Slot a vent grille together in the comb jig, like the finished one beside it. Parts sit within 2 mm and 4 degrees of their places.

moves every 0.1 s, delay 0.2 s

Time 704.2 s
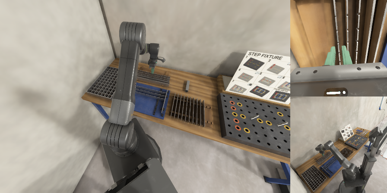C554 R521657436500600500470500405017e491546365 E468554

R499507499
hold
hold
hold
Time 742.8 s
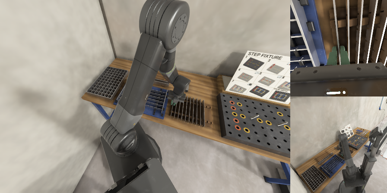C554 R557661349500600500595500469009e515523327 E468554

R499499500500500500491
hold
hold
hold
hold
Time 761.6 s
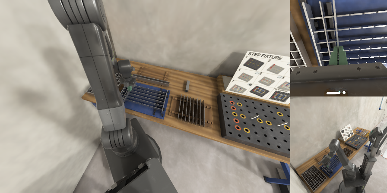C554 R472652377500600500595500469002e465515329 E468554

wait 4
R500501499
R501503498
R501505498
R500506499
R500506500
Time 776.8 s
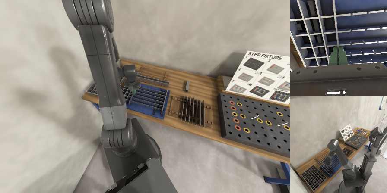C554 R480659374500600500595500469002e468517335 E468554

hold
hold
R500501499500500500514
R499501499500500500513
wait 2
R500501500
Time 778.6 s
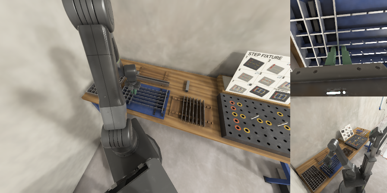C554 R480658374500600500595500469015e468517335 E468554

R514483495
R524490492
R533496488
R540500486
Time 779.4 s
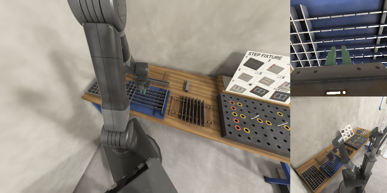C554 R501650367499600500595501469015e478512325 E468554

R544500485
R544500485
R544500485
R543500485
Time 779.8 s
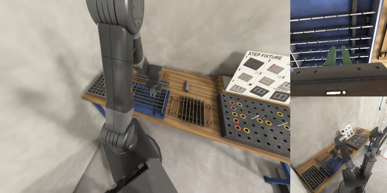C554 R520651361499600500595501469015e488513324 E468554

R543499486
R544500485
R545500484
R545500484
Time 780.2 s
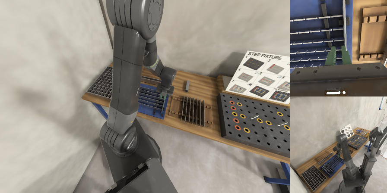C554 R539651355499600500595501469015e498514323 E468554

R544500485
R543500486
R541499486
R536500487
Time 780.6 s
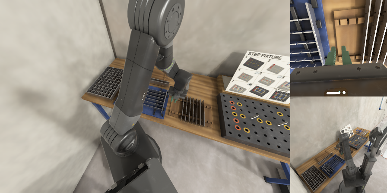C554 R558651349499600500595501469015e509517321 E468554

R530501489
R521505493
R513509495
R505513498
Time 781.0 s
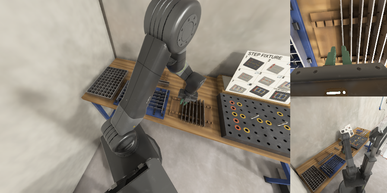C554 R573651344499600500595501469015e519521320 E468554

R501514500
R498514500
R498511500
R499508500
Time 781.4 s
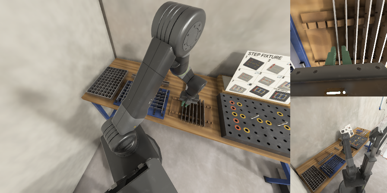C554 R576657343500600500595500469015e523524322 E468554

R499506500
R499504499
hold
hold
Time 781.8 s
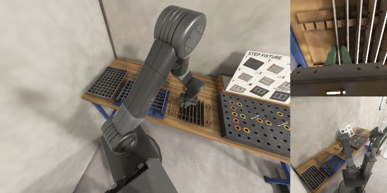C554 R576660343500600500595500469015e525526323 E468554

hold
hold
hold
R499499501
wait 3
R499499500500500500494
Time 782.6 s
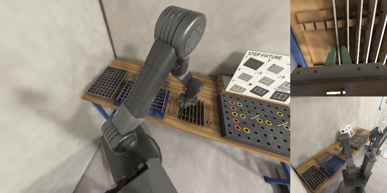C554 R575661343500600500595500469015e526526324 E468554

hold
hold
hold
R499500500500500499492
hold
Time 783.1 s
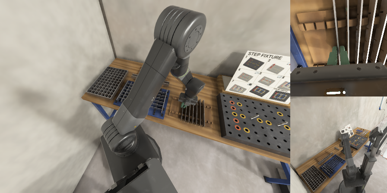C554 R575661343500600500595500469008e525526324 E468554

hold
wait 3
R499496499
R499492499
R499485500
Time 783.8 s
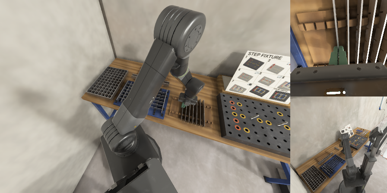C554 R575661343500600500595499469002e525526324 E468554

R499480500
R497478501
R494479502
R484485505
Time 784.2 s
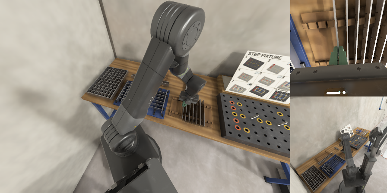C554 R575655343500600500595499469002e522523321 E468554

R473492508
R463497511
R457499513
R455500515
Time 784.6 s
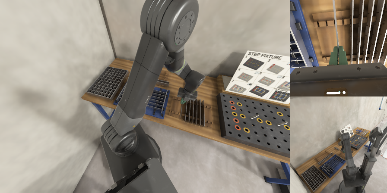C554 R569649345501600500595499469002e515519319 E468554

R454500515
R453499515
R453499514
R454499515501500501500
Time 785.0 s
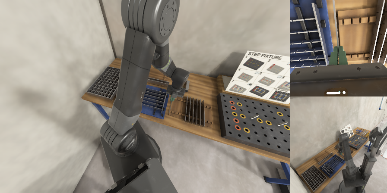C554 R551649351501600499595499469002e505515321 E468554

R454500515
R454500515
R454499514
R454499514
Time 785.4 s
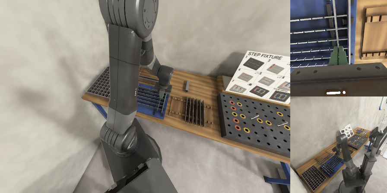C554 R531649358501600500595499469002e494513322 E468554

R454499514
R454499515
R455498515
R458499514
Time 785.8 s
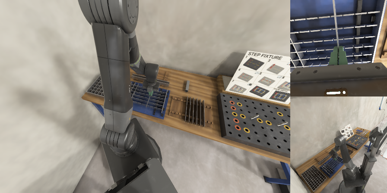C554 R512649364501600500595499469002e484512323 E468554

R463499512
R471501509
R479502507
R488505505
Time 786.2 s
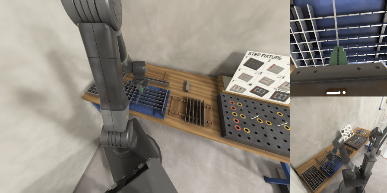C554 R494648370501600500595499469002e475512323 E468554

R494507502
R497507500
R499506499
hold
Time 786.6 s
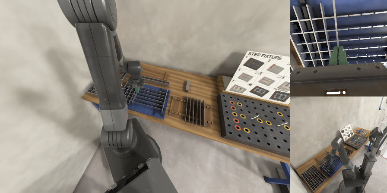C554 R488651372500600500595500469002e473513326 E468554

hold
hold
R500500499
hold
R499501499
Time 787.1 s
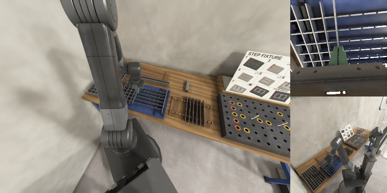C554 R488652372500600500595500469002e473514328 E468554

R499502499
R500504499
R500505499
R500506499
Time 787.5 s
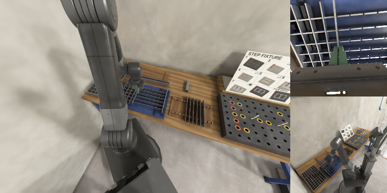C554 R488653372500600500595500469002e472514329 E468554

R499506500
R500506499
R500505499
R500504499
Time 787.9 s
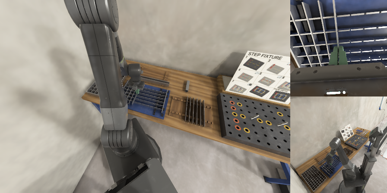C554 R488656372500600500595500469002e472515331 E468554

R499504499
R499505499
R499505499
R500504500
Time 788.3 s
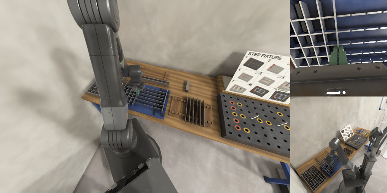C554 R488658372500600500595500469002e472516333 E468554

R500503500
hold
R499501499
hold
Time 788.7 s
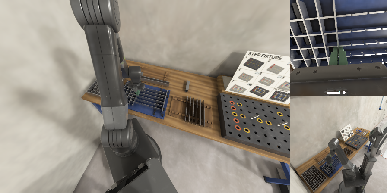C554 R488660372500600500595500469002e472517335 E468554

hold
R499501499500500500514
R499501499500500500513
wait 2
R500501499
hold
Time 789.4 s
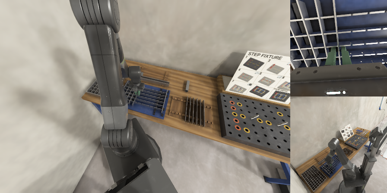C554 R488660372500600500595500469016e472517335 E468554

hold
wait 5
R500496498
R500491498
R500484499
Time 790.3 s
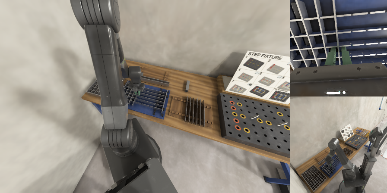C554 R488660372500600500595500469015e472518336 E468554

R501479499
R508481496
R518486493
R529492490
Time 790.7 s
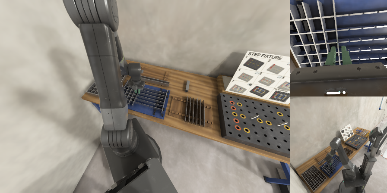C554 R488653371500600500595500469015e473514330 E468554

R537497487
R542499484
R545500484
R546500484
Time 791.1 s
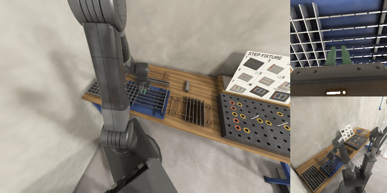C554 R502650367500600500595500469015e479512325 E468554

R546500484
R546500484
R546500484
R546500484
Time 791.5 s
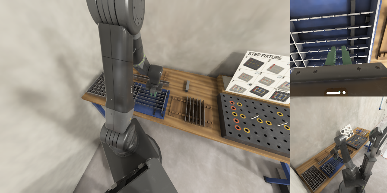C554 R521650361499600500595501469015e489513324 E468554

R546499484
R546500485
R546501486
R546501485
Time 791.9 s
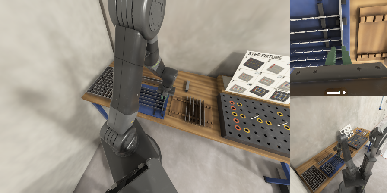C554 R541650354499600500595501469015e499514322 E468554

R545500484
R545499485
R544499485
R541500486
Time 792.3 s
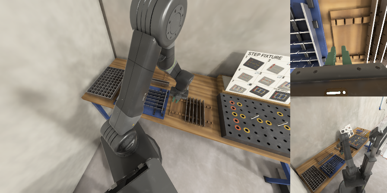C554 R561651348499600500595501469015e511518321 E468554

R536501487
R527503490
R518507493
R509512497
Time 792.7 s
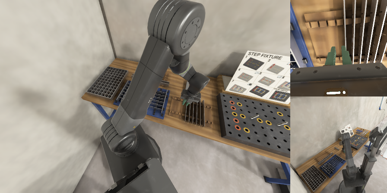C554 R578651342499600500595501469015e521522319 E468554

R502515499
R499514500
R498512500
R499509500
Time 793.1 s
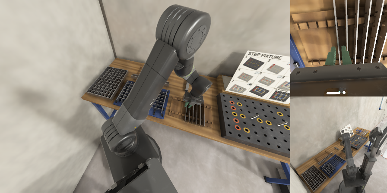C554 R581657341500600500595500469015e526525320 E468554

R499507500
R499504500
hold
hold
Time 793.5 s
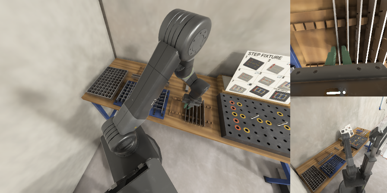C554 R581661341500600500595500469015e529528322 E468554

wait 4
R498499501
hold
hold
hold
R500500499
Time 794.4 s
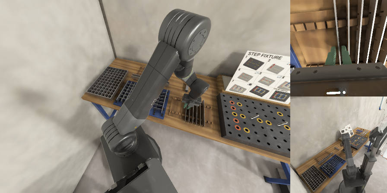C554 R581661341500600500595500469015e528528322 E468554

R500500498500500500494
hold
hold
R499499500
hold
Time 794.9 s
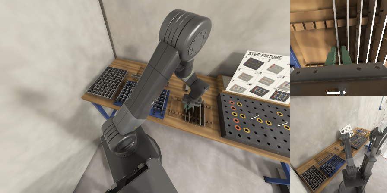C554 R581661341500600500595500469015e529528322 E468554

hold
R499499500500500500492
hold
hold
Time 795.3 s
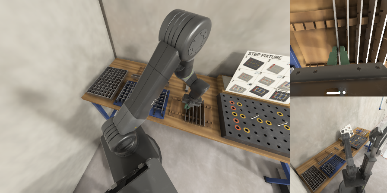C554 R581661341500600500595500469008e529528322 E468554

hold
R500496500
R500492500
R499486500
R499481500
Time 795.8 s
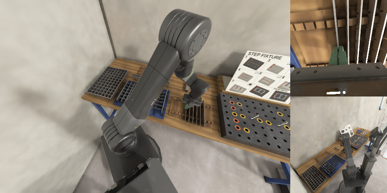C554 R581660341500600500595500469002e528528322 E468554

R497478500
R494479501
R484485505
R473492509
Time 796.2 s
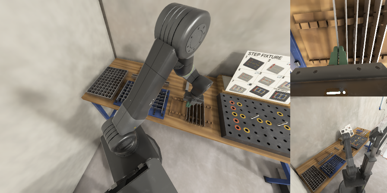C554 R581653341500600500595500469002e525524319 E468554

R464496512
R459498513
R456500514
R455500514
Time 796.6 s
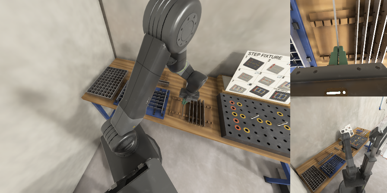C554 R571649344500600500595500469002e517519319 E468554

R454500514
R454499515
R455499515
R455499514
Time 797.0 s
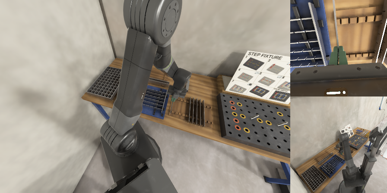C554 R555649349500600500595500469002e506516320 E468554

R454500513
R454499514
R454498515
R454498515
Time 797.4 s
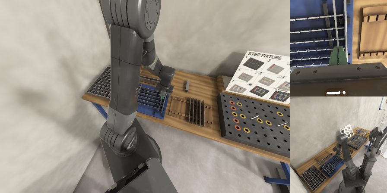C554 R533649356500600499595500469002e495513322 E468554

R455499515
R455499514
R459499513
R464499511
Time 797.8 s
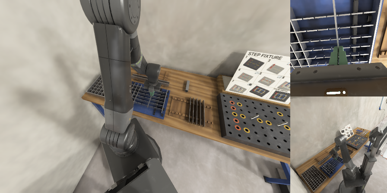C554 R514648363500600500595499469002e485512322 E468554

R472501509
R479502506
R487505504
R493507501
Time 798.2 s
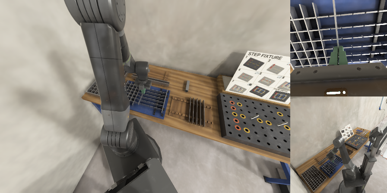C554 R499649368500600500595500469002e478511323 E468554

R498507500
R499506499
R500504499
hold
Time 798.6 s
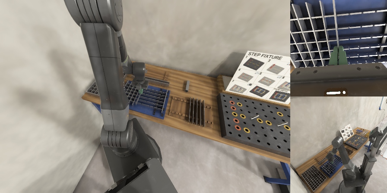C554 R495651369500600500595500469002e476513326 E468554

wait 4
R500499499
hold
hold
hold
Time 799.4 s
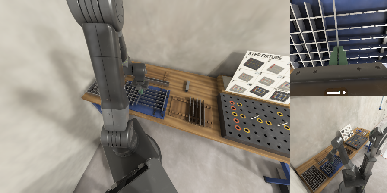C554 R495652369500600500595500469002e476513327 E468554

R499501499
R499503499
R500504500
R500505500500500499500
R500506500
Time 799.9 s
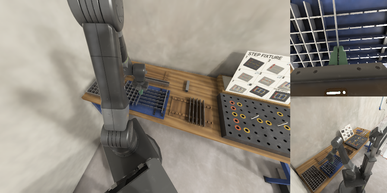C554 R495653369500600500595500469002e476514328 E468554

R499506499
R499505499
R500504499
R500504499
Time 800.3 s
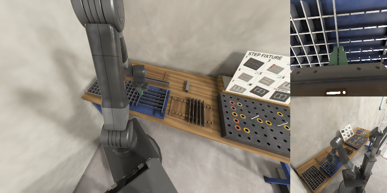C554 R495656369501600499595499469002e476515331 E468554

R500505499
R499505499
R499504499
R499504499
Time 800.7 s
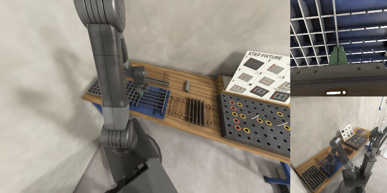C554 R495658369501600500595499469002e476516333 E468554

R500504499
hold
hold
R500501499500500500514
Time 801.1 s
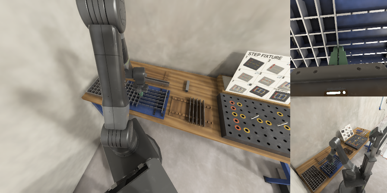C554 R495660369501600500595499469002e477517335 E468554

R500501499500500500513
hold
hold
hold
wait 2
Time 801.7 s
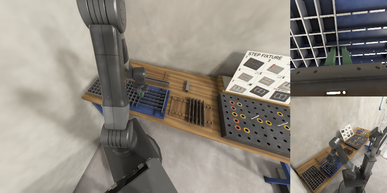C554 R495660369500600500595499469015e477517335 E468554

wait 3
R499496500
R499492500
R500485499
R501480498
R508480496
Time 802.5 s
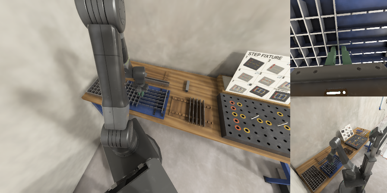C554 R495659369501600500595499469015e476516333 E468554

R517485494
R529492490
R537498487
R542500485
